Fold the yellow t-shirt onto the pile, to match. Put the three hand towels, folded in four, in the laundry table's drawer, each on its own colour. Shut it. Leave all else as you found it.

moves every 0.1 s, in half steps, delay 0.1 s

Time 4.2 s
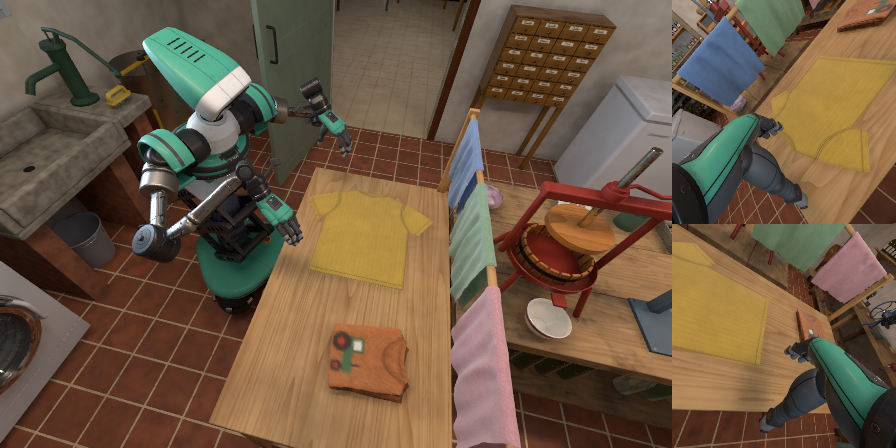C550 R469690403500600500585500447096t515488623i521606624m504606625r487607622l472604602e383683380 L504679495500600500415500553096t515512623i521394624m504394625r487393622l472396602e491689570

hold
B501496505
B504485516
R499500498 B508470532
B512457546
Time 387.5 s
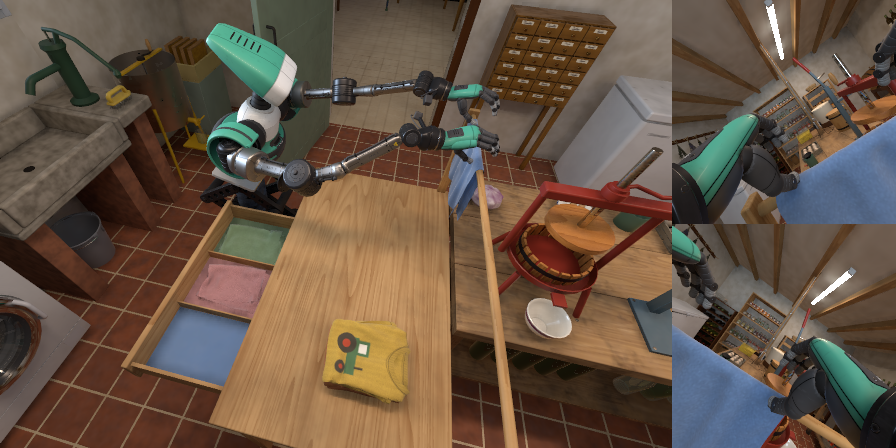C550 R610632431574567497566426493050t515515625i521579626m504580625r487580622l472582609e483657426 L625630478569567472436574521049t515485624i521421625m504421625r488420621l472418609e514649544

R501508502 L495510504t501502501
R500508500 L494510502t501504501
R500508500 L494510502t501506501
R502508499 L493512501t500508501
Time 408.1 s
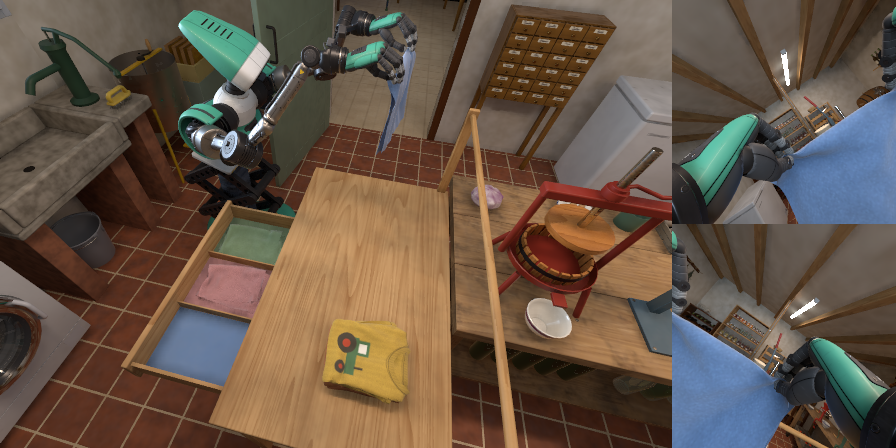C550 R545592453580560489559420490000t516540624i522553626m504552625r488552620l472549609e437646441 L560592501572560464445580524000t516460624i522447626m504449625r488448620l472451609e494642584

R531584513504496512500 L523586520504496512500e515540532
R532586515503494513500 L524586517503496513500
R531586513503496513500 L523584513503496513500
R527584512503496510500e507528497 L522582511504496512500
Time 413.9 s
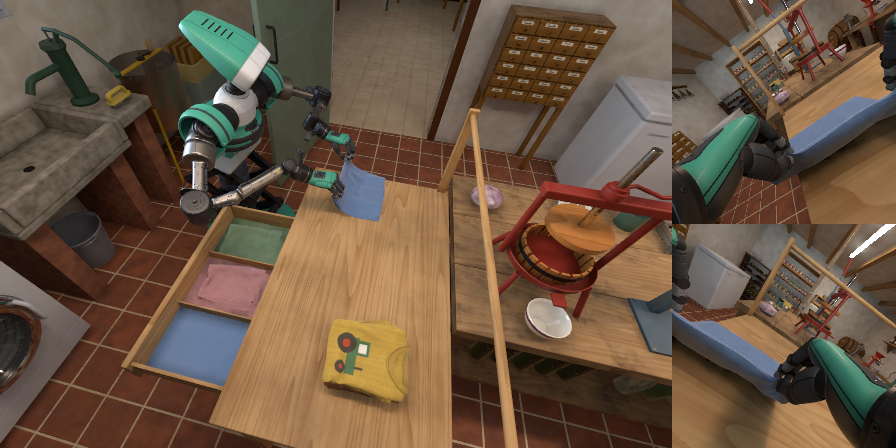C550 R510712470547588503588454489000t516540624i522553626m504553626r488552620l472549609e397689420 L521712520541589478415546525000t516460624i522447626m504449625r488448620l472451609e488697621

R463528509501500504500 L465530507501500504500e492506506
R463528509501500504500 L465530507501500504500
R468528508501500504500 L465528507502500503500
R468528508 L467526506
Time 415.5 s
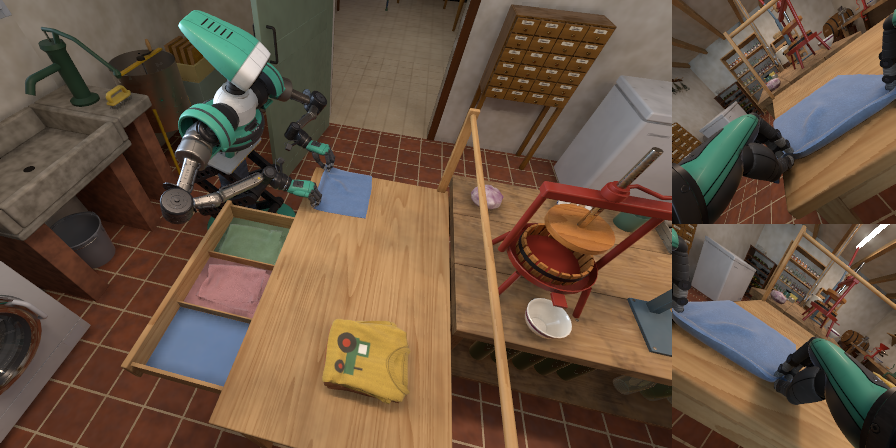C550 R490729474543590504590458488000t516540624i522553626m504553626r488552620l472549609e382686419 L500728524537590479413542526000t516460624i522447626m504449625r488448620l472451609e482705624

R498498501498502514500t500502498i499500499m500505499r499508501l499510501 L496498501506500511500t500498498i499498499m500494500r500492501l499493501e511492491
R494498502498502517500t499489500i499507499m500514500r499515501l499517501 L494498499508500514500t500511500i499487500m500486500r500489501l499482501
R493498503498500517500t499484501i500514500m500514500r500511500l500517500 L493500501510500515500t500516501i499489499m500488500r500486500l500480500
R490496503498500517500t499483501i500516500m500512500r500509500 L491498502508500514500t500516501i500486500m500488500r500489500l501486499
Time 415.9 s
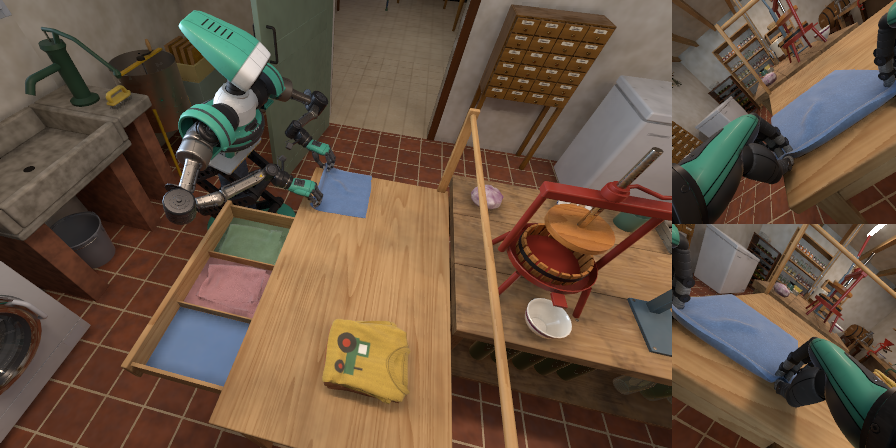C550 R489729475535594503593466488008t515536624i521557625m504561625r487563621l471561610e384687419 L499728524531594483410534527009t515464623i521441625m504440625r488439621l471439610e483704622

R488496502498500517500t500491500i500510500m500505500r500505500l501507499 L488498502508500514500t500508501i500492500m500493500
R485500504498500517500t500495500l501505500 L487498503508500514500i500496500l500497500
R484500505497500515500t500499500 L483498504508500514500i500499500
R478500505498502514500 L478500505507500512500l500499500
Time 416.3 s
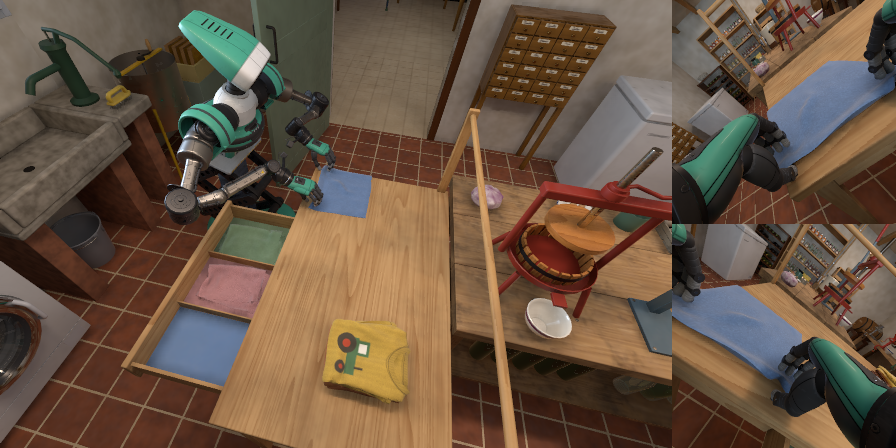C550 R486729475524597502596477488031t515524624i521570626m504569625r487570621l472571609e387687419 L497728525521597489407524529030t515476625i521431625m504431625r488431621l472429609e485704620

R475500504498502514500t500501500 L475500507509500511500
R475500504498500514500 L475500507509500511500
R478500505498500514500 L477500506507498512500
R481500502498500514500 L481500505507498512500
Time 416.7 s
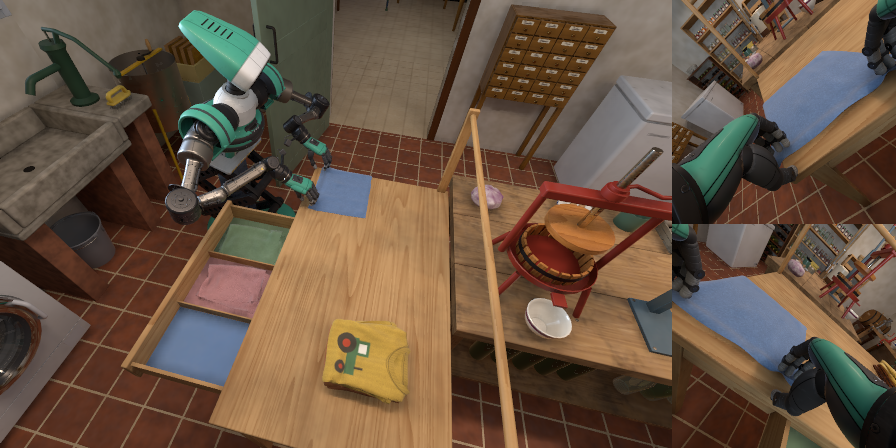C550 R481729476514599500598486488030t515524624i521570626m504569625r487570621l473572610e388686419 L491728527513599494406515530030t515476625i521431625m504431625r488430621l472428609e485705617

R487498503498498514500 L487498506507500512500
R497484502499490511500 L501484507506508508500
R511472501499482508500 L515468509503516507500
R521460501498478507500 L524456511502520506500e509462531
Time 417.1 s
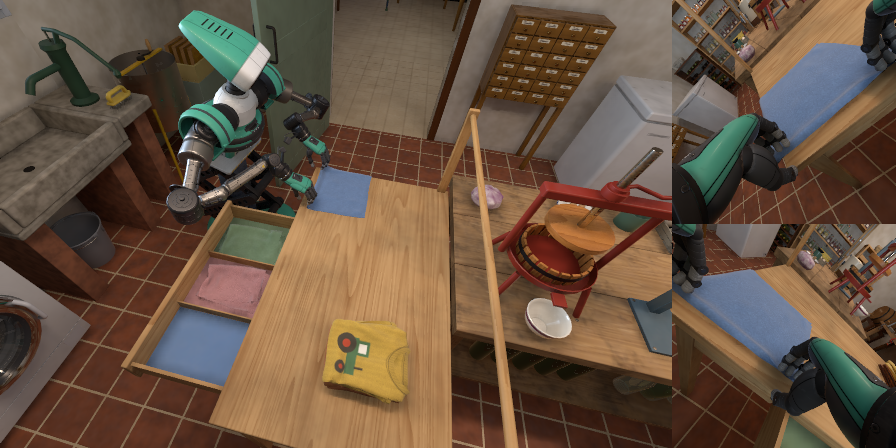C550 R478727476506600500600494492030t515524624i521570626m504569625r487570621l473572610e389686419 L490727528506600498406506533030t515476625i521431625m504431625r488430621l472428609e486705616

R524456501499476506500 L530452515502522506500
R524456501499476506500e524486498 L532458515502522506500
R520464502501476507500 L532468515502520506500
R512478503501484504500 L522482508502512503500
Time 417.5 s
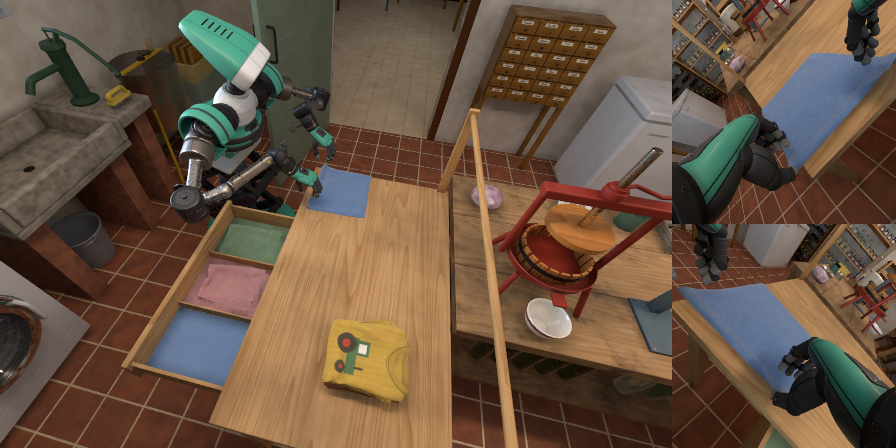C550 R483719477501600499600499509030t515524624i521570626m504569625r487570621l473572610e394684419 L495718531501600499412501547030t515476625i521431625m504431625r488430621l472428609e487698622

R506492501
L500498500
hold
R501498502500498500500t500497500i500502500m500503500r500503500l500503500 L501500502498502501500t500502500i500498500m500498500r500497500l500498500
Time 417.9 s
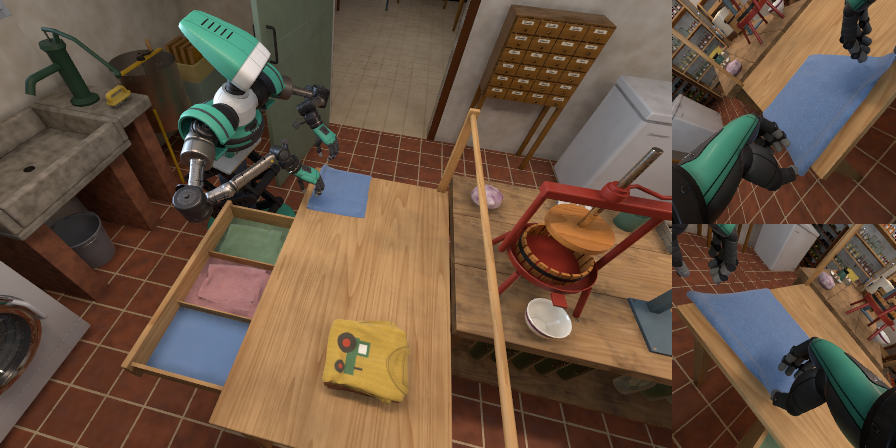C550 R484717477500600500599500514030t515524624i521570626m504569625r487570621l473572610e396683419 L498717532500600500414500550030t515476625i521431625m504431625r488430621l472428609e487696625

R505494506498488501500t500491500i500508500m500509500r500509500l500509500 L515500506496514498500t500508500i500492500m500492500r500492500l500492500
R512488511498478504500t500488500i500512500m500512500r500512500l500510500 L530498515492524493500t500513500i500487500m500487500r500488500l500487500
R516484520497470505500l500508500 L542496520491530492500t500513500i500488500m500487500r500488500l501490500
R518484526497468505500l500505500 L546496522489532493500i500492500m500492500
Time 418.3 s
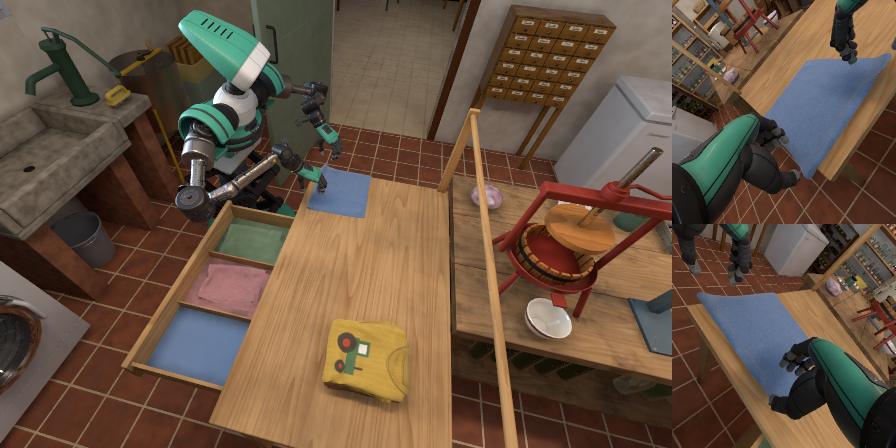C550 R486716478498600499597502524049t515515624i521579626m504579625r487580622l473581610e398683419 L502716533503600497420504560049t515485625i521421625m504421625r488421621l472418610e484695630

R517486530497470505500 L552496520488534492500l500497500
R516486533498470507500 L555498520488534492500
R516486539498470507500 L555498520490532490500
R518488542497470505500 L555498518491532492500
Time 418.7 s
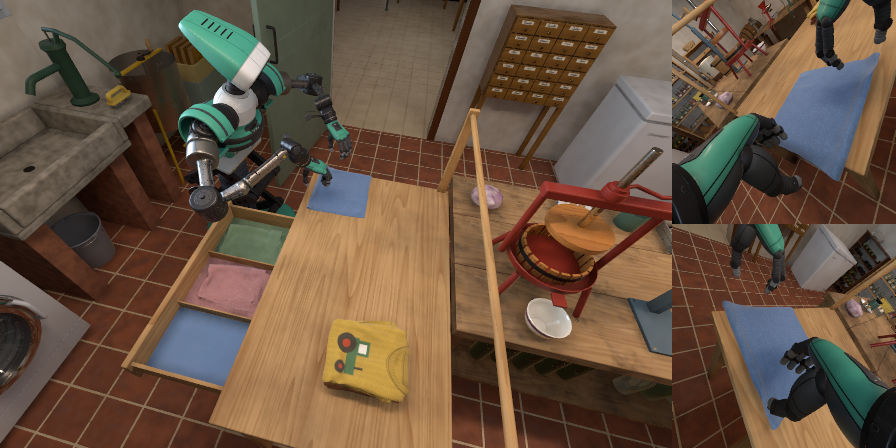C550 R489713485494600496589507545054t515512624i521582626m504582625r487582621l472585610e407685421 L512716537506599489437513576060t515491625i521416625m504416625r488416621l473413609e477690642

R517492543497470505500 L552498514489532493500
R517494543497468505500 L550498511489532493500
R514496543497468505500 L546500507488532492500
R514496543497470505500 L542500505488530492500
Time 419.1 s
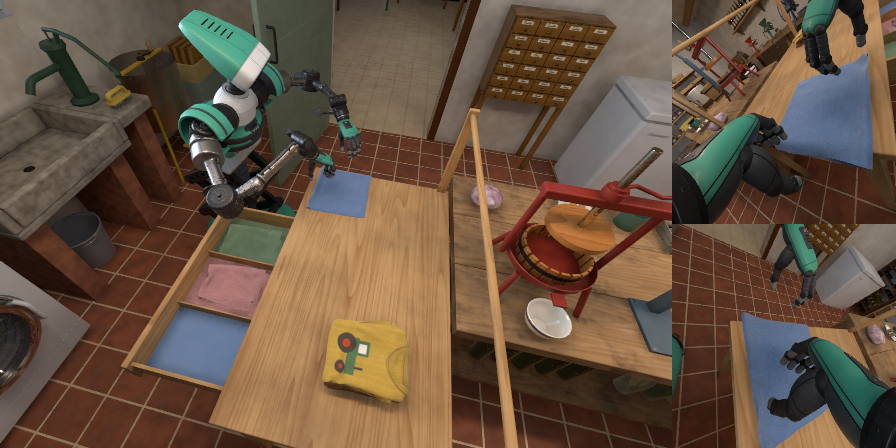C550 R493711494491599492576512563054t515512624i521582626m504582625r487582621l472585610e419686426 L523716539508598480457521588060t515491625i521416625m504416625r488416621l473413609e475687646

R513500546495474507500e554492529 L537502501485528494500
R514502550491476507500 L534504498483524495500
R515506554488478507500 L533510497482522497500
R515508557485478507500 L535512495480522498500
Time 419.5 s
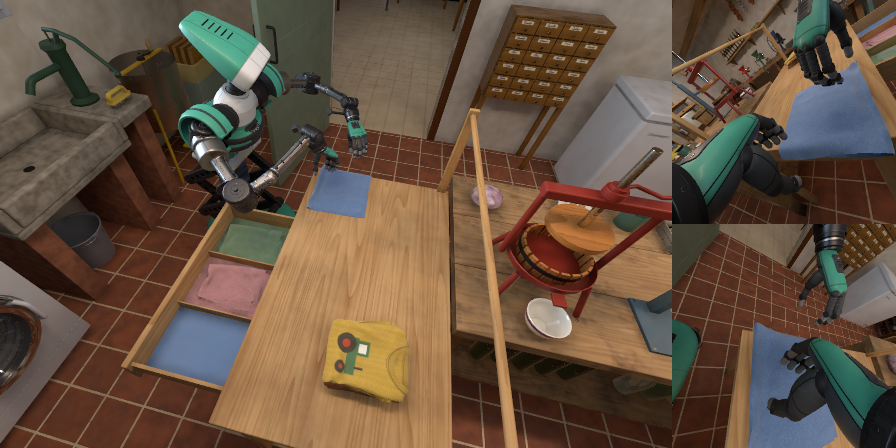C550 R495711503488598484562519576054t515512624i521582626m504582625r487582621l472585610e430685432 L530716539507595469475532591060t515491625i521416625m504416625r488416621l473413609e475690645

R513512561485478507500 L532518495482522499500
R514514563487478506500 L532520492482522499500
R516518562487478506500 L529524492480522498500
R515518560487480506500 L528522493480522498500e513532459
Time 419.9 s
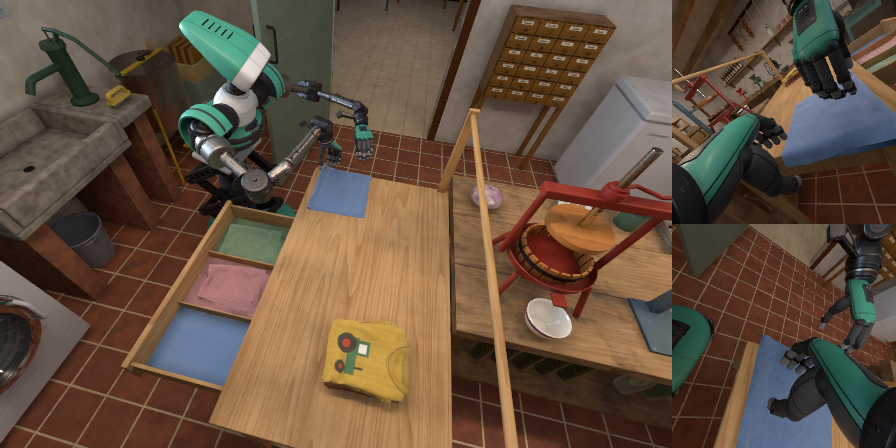C550 R498714515487595473549530582054t515512624i521582626m504582625r487582621l472585610e443683443 L537720537501589455489545589060t515491625i521416625m504416625r488416621l473413609e477697639

R513518558488478507500 L526522494480522498500
R511516555488478507500 L525522496480522498500
R510516551487478506500 L522524495482520499500
R509512547487478506500 L522518495483520498500
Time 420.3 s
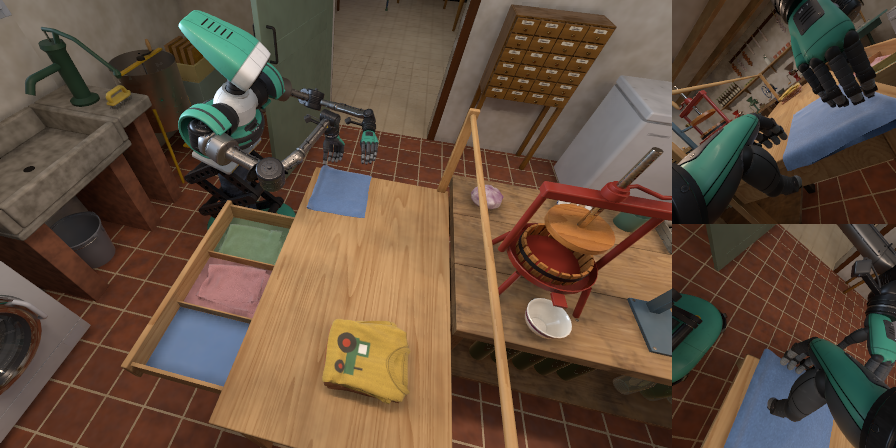C550 R501718526487591462534541585054t515512624i521582626m504582625r487582621l472585610e452682456 L542724536494582443503557582060t515491625i521416625m504416625r488416621l473413609e480703630

R507510538487478506500 L517514496483522498500
R505508529488480507500 L513512497483520498500
R502504516493488503500 L507506499489512499500
hold
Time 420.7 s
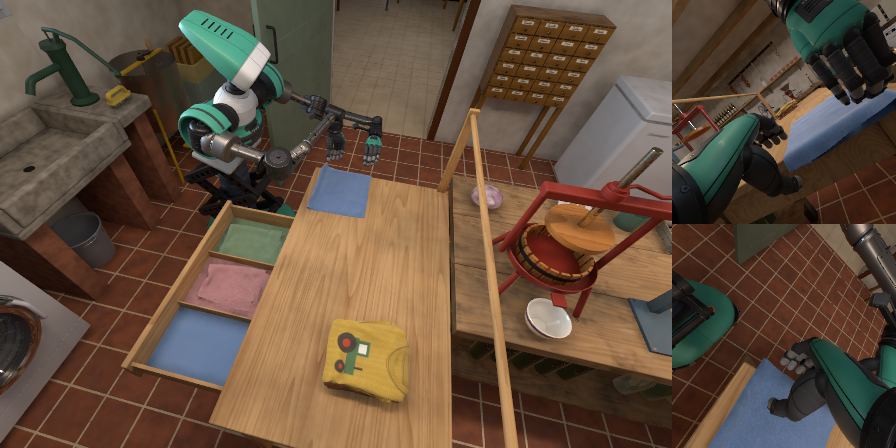C550 R503720533489587452519550585054t515512624i521582626m504582625r487582621l472585610e457680468 L545727535486575435515567573060t515491625i521416625m504416625r488416621l473413609e484706619

L499498498500502500500
hold
hold
R498518507488498502500t500498500i500502500m500502500r500502500l500502500 L498510497491498502500t500498500i500503500m500503500r500503500l500502500
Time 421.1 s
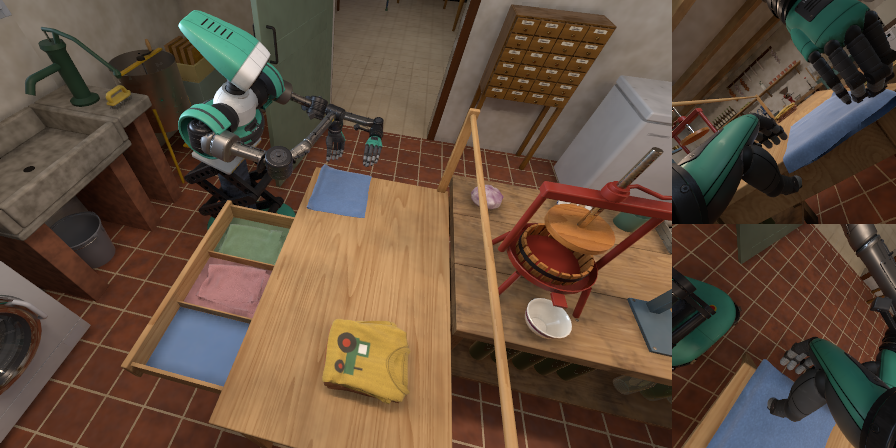C550 R503720533489587451519550585054t515512624i521582626m504582625r487582621l472585610e458679469 L545727534485574434516567572060t515491625i521416625m504416625r488416621l473413609e485706617

R493540513477498506500t500495500i500504500m500504500r500504500l500503500e513484538 L493522495481498505500i500502500m500501500l500503500
R491556517472500507500t500496500l500503500e515480547 L490534490477500506500t500492499i500504500m500502500
R494560518471502505500e511490555 L490534487475500504500t500501500i500501500
R492554516471500505500 L491530482475500504500t500495500i500504500m500503500
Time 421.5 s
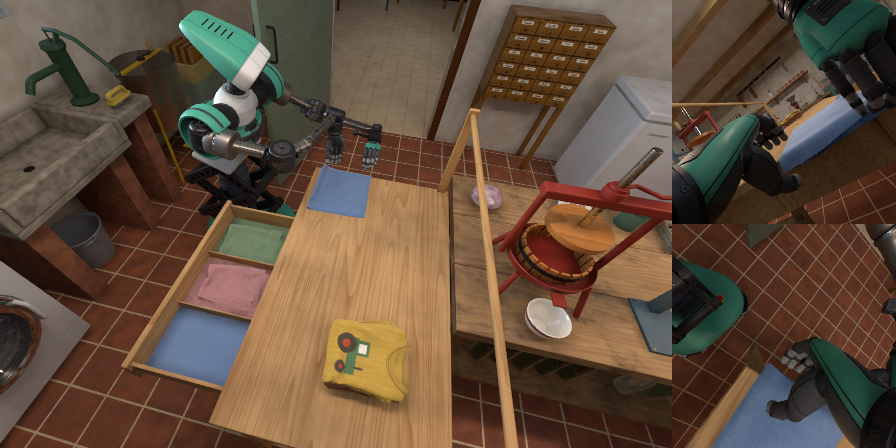C550 R501728535486578439516563576062t515508624i521585626m504585625r487586621l472588610e460677476 L544731533484565426514576563053t515487624i521419625m504417625r488418621l473416610e483710614

R492542512474500506500l500501499 L491524482478500505500t500502500i500499500m500501500
R493526501483500504500l500502499 L491516476485500504500i500499500
R494512487491500502500 L493508472491500502500
R493504472497498500500 L492502468494500499500
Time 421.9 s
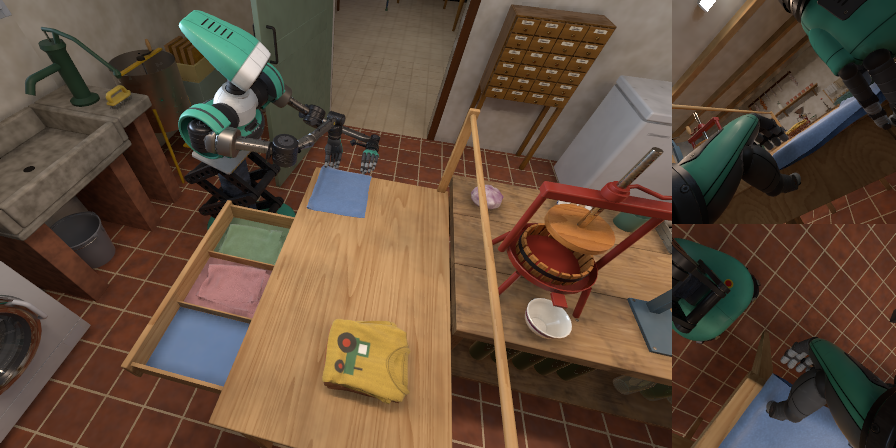C550 R500735536483566427514575565063t515508624i521586626m504586625r487586621l473587610e461678486 L542736528482554417511584552054t515488624i521419625m504419625r488418621l473416610e481715608

R493504465497500500500l499503499 L492500468496500501500
R492504468497500500500 L493500472496500501500
R493500475497500500500 L495498481496500501500
R496492485 L497492490
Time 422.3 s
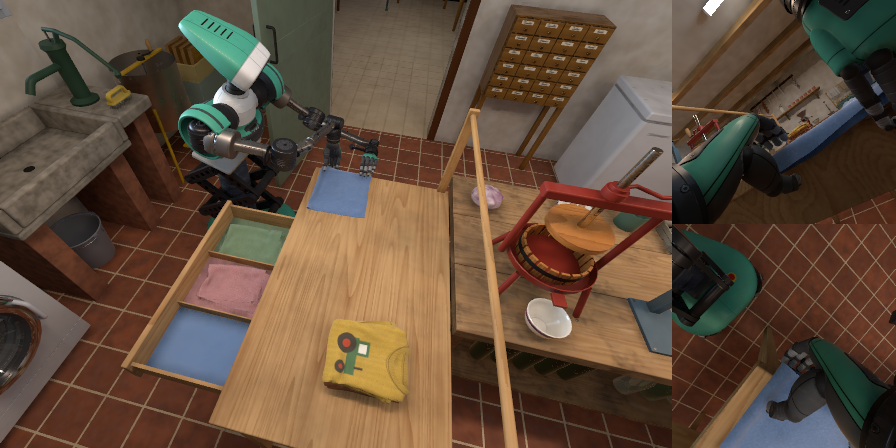C550 R499736530484565426514576563063t515508624i521586626m504586625r487586621l473586610e460679481 L541736522482551416511586549054t515488624i521419625m504419625r488418621l473416610e481716604

R498484494498500501500 L498484494
R499474498 L500474497
R499468498 L499470498e502494516
R500466497 L499468498e504494517
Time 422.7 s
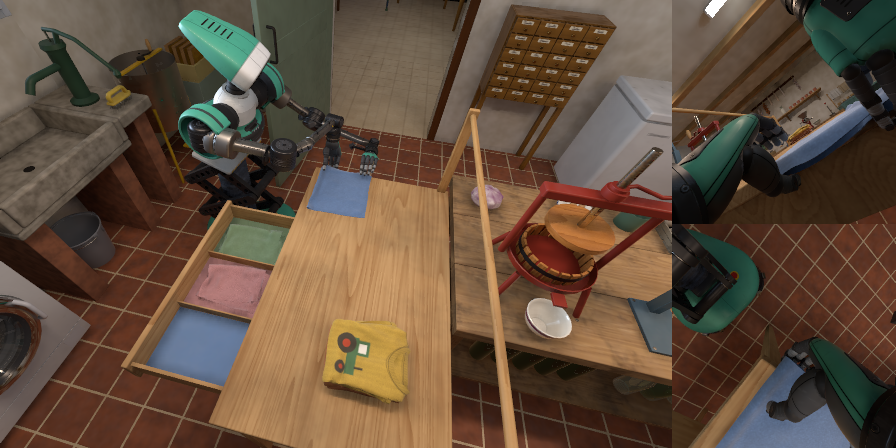C550 R498732528484564425513577563063t515508624i521586626m504586625r487586621l473586610e460678479 L541732521482550415511587549054t515488624i521419625m504419625r488418621l473416610e481716604

R500470500 L500468500
R500474500 L499472498
R500478500 L498476501
R499486498 L498486501
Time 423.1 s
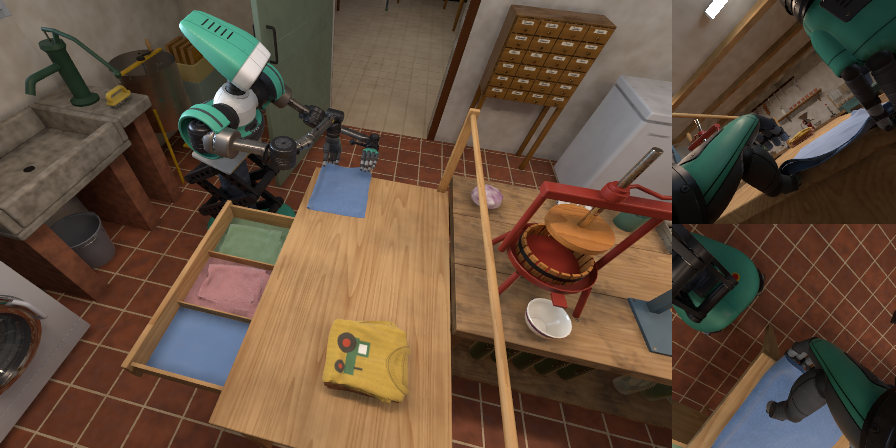C550 R498727528484564425513577563063t515508624i521586626m504586625r487586621l473586610e460675479 L540726521482550415511587549054t515488624i521419625m504419625r488418621l473416610e481715607

hold
hold
hold
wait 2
R501504504t500505500i500497500m500496500r500496500l500500499 L501502502t500496500i500504500m500504500r500504500l500503500
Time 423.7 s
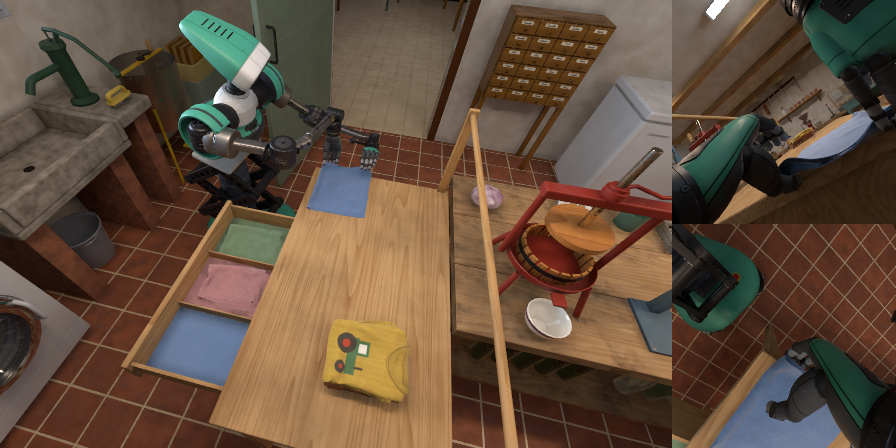C550 R498726528484564425513577563063t515508624i521586626m504586625r487586621l473586610e460674479 L540725521482550415511587549054t515488624i521419625m504419625r488418621l473416610e481715608

R501508507502500499500t500506500i500496500m500495500r500495500l500499499 L501506504503500500500t500495500i500505500m500505500r500505500l500504500
R502512509i500496500m500495500r500495500l500500499 L501510507504500499500t500495500i500505500m500505500r500505500
R502512512503500500500t500505500i500495500m500495500r500495500l499502499 L501512507t500496500i500505500m500505500r500505500l500503500
R503512513503500500500t500504500i500495500m500495500r500495500l499503498 L501514507504500499500t500496500i500505500m500505500r500505500l500504500
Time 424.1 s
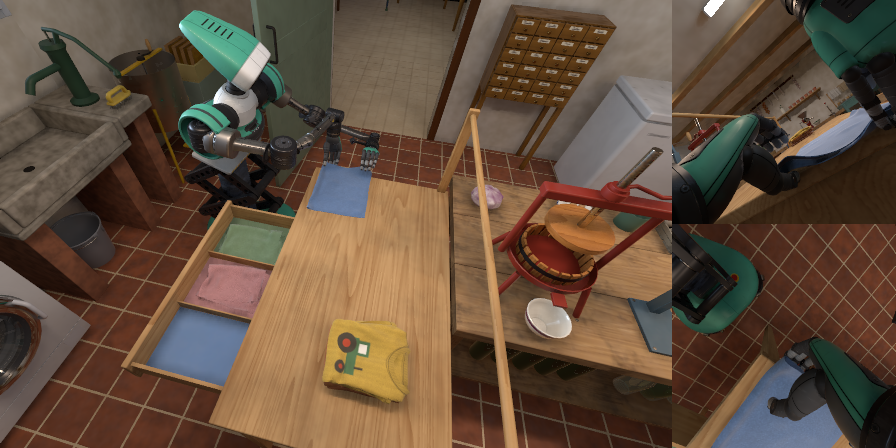C550 R499728529484565426514576563053t515513624i521582626m504581625r487581621l474582611e461675479 L541727522482552416511586550045t515484624i521423625m504424625r488423622l473420609e481715608

R502512512504500499500t500504500i500495500m500495500r500495500l499503498e501498504 L501512507t500496500i500505500m500505500r500505500
R502510509t500504500i500495500m500495500r500495500l499508498e500498503 L501510507504500499500t500496500i500505500m500505500r500505500l500504500
R501506507t500504500i500494500m500495500r500495500 L501508504t499496500i500505500m500505500r500505500l500504500
R501504504502500499500t500504500i500494500m500495500r500495500 Lt499496500i500505500m500505500r500505500
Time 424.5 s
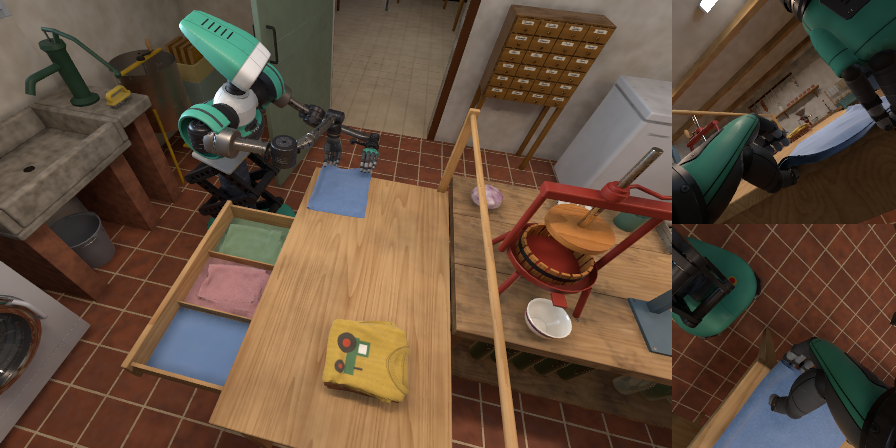C550 R499730532484566427514575565042t515518624i521575626m504574625r487575622l473586610e461675481 L541729523482554418511584553034t516479624i521430625m504430625r488430622l473425609e481715608

Rt500504500i500494500m500495500r500495500 Lt500495500i500505500m500505500r500505500l500504500
Rt500504500i500494500m500495500r500495500 Lt500495500i500505500m500505500r500505500l500504500
Rt500504500i500494500m500495500r500495500 Lt500495500i500505500m500505500r500505500l500504500
Rt500504500i500494500m500495500r500495500 Lt500495500i500505500m500505500r500505500l500505500
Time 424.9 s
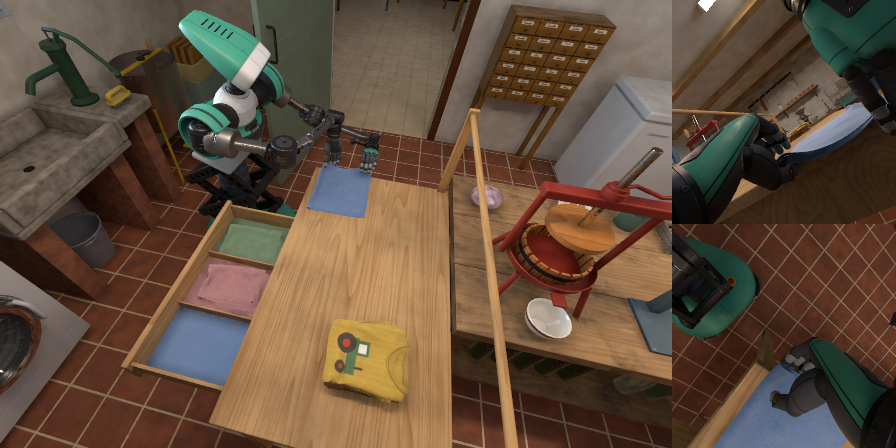C550 R499730532484567427514574565030t515523624i521568626m504568625r487569622l472590609e461676481 L541730523482554418511584553023t515474625i521436625m504436625r488436622l473430609e481715608

Rt500504500i500494500m500495500r500495500 Lt500495500i500505500m500505500r500505500l500505500
Rt500504500i500494500m500495500r500495500 Lt500495500i500506500m500505500r500505500l500505500
Rt500504500i500494500m500495500r500495500 Lt500495500i500506500m500505500r500505500l500506500
Rt500504500i500494500m500495500r500495500 Lt500495500i500506500m500506500r500505500l500506500
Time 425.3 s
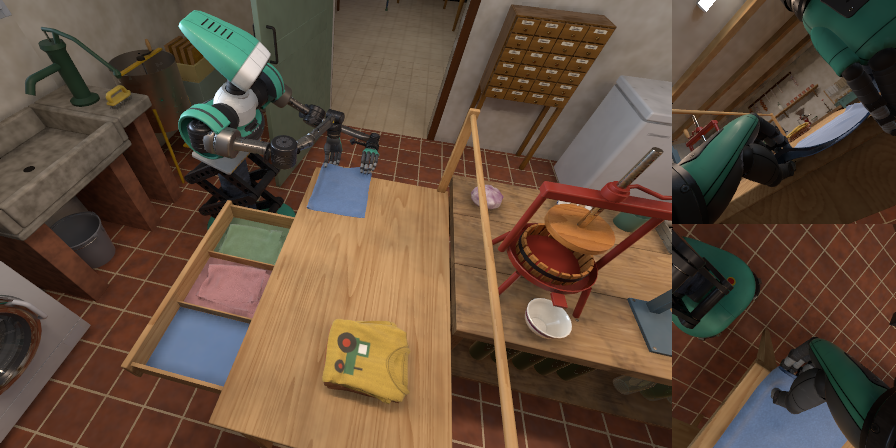C550 R499730532484567427514574565019t515527624i521560626m504562625r487563622l472590609e461676481 L541730523482554418511584553010t515468625i521442626m504442626r488442622l473436610e481715608

Rt500504500i500493500m500495500r500495500 Lt500495500i500506500m500506500r500505500l500506500
Rt500504500i500493500m500495500r500495500 Lt500495500i500506500m500506500r500505500l500506500
Rt500504500i500492499m500497500r500495500 Lt500494500i500507499m500506500r500505500l500506500
Rt500504500i500492498m500500499r500495500 Lt500493499m500506499r500505500l500506500
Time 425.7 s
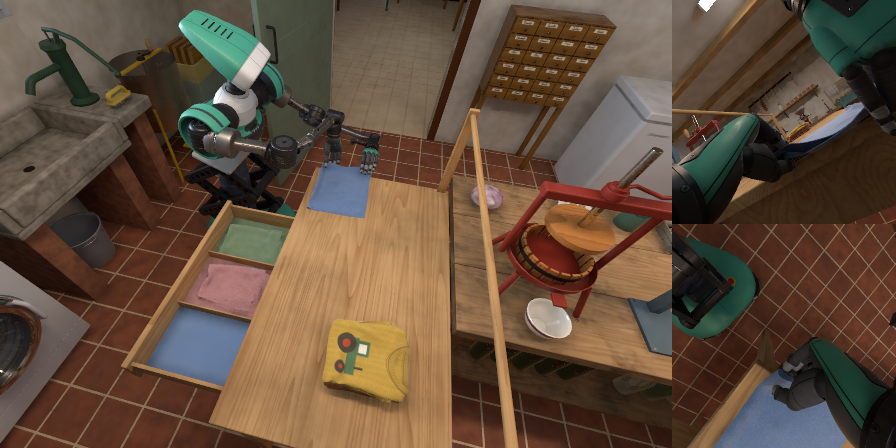C550 R499730532484567427514574566008t515532624i521554626m504557626r487557622l472590609e461676481 L541730523482554418511584553001t515464625i521448626m504449626r488448622l473443610e481715608

Rt500504500r500495500 Lt500495499i500504499m500503499r500504500l500507500
Rt500504500i500498499r500495500 Lt500490497i499507498m500504497
Rt499504500r500494500 Lt501486496i499509497m501505497
Rt499505499 Lt501485495i499510496m501506497
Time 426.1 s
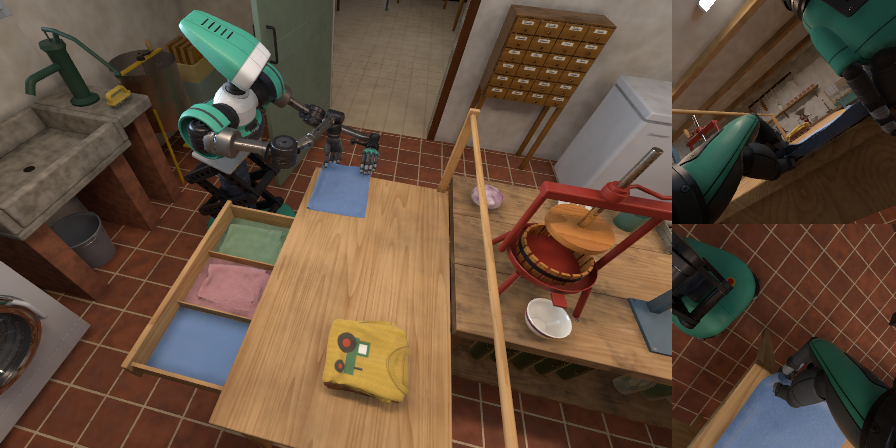C550 R499730532484567427514574566004t515535625i521550626m504557625r487551622l472590609e461676481 L541730523482554418511584553000t515464626i521449626m503449627r488452622l472451610e481715608

Rt500507499 L498500501
Rt501506498i500497499m500499500
Rt501510497i500495498m500498500
hold
Ri499495498 Lt501483494i498510496
Rm500498499 Lt501479492i498512495m501508496
